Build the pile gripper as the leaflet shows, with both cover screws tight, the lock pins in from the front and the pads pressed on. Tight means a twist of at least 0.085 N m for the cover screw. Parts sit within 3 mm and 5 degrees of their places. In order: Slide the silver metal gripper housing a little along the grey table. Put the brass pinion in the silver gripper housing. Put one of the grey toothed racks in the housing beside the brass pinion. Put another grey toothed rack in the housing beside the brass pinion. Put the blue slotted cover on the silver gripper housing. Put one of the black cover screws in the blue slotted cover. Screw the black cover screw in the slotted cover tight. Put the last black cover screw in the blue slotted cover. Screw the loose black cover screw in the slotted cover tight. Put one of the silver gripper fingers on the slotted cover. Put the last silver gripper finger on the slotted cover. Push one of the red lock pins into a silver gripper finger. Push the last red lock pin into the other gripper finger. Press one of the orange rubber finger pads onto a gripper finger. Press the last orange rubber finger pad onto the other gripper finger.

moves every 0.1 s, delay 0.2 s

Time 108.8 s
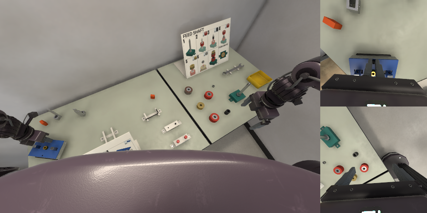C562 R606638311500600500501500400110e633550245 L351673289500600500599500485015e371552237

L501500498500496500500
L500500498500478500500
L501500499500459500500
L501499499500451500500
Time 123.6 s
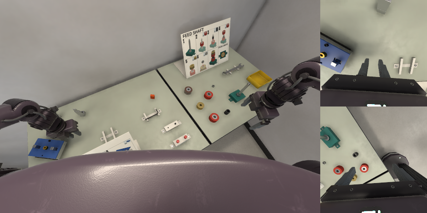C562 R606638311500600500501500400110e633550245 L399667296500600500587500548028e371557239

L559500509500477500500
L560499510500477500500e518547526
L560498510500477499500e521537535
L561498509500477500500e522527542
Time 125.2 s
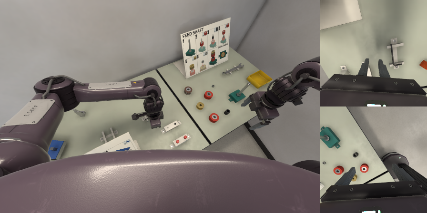C562 R606638310500600500501500400110e632550244 L500668312500600500471500596028e430577304

L542506507500482500500e549495503
L534506505501486500500e538504497
L522505502501490499500e525506496
L512503501500494499500
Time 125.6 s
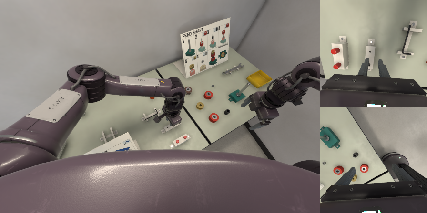C562 R605638310500600500501500400110e632550244 L519671316499600500446500584028e451575306

L504502500
hold
hold
hold
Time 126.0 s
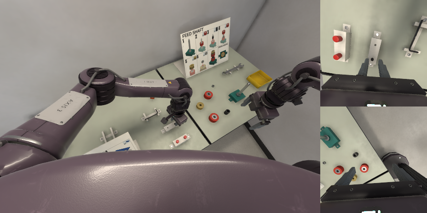C562 R605638310500600500502500400110e632550245 L522672316500600500441500581028e455576305

hold
hold
L498499499
hold
L498499500
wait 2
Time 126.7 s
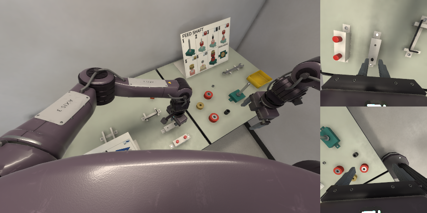C562 R605638310500600500501500400110e632550245 L522672316500600500442500581028e454576305

L500501498
L501503497
L503503497
L503504498
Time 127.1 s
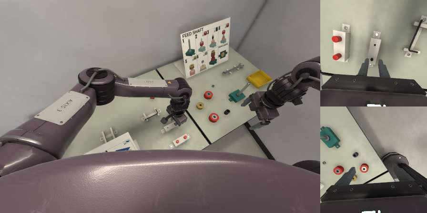C562 R605638310500600500501500400110e632550245 L522673316500600500441500581028e455576305

L501507499
L499510499
L499508499
L499505499
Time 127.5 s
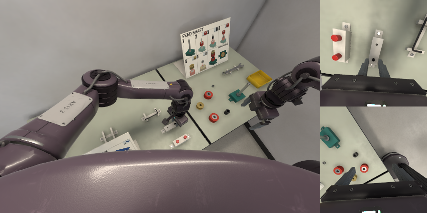C562 R605638310500600500501500400110e632550245 L523676316500600500442500581028e457578304

L499502498
hold
hold
L499500499500500500472
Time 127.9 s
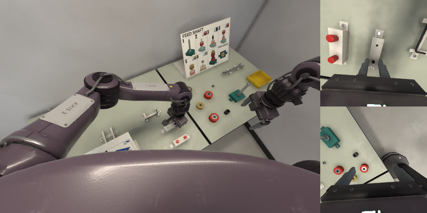C562 R605638310500600500501500400110e632550245 L524678316500600500441500581028e457579304

hold
L499499499
hold
hold
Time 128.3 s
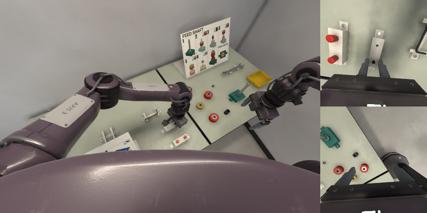C562 R605638310500600500501500400110e632550245 L523678316500600500442500581027e457579304

hold
hold
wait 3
L499494498
L499488498
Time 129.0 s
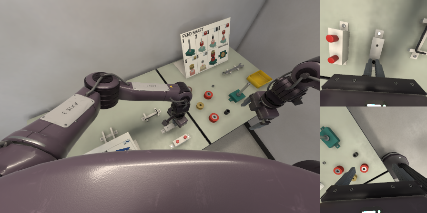C562 R605638310500600500501500400110e632550245 L523678316500600500441500581009e457579304

L499481499
L499477499
L499478499
L499484498e501487504
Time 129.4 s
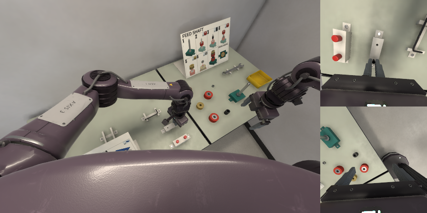C562 R605638310500600500501500400110e632550245 L524672316500600500442500581009e455575305

L499491499e503489503
hold
hold
L494499505500497500500
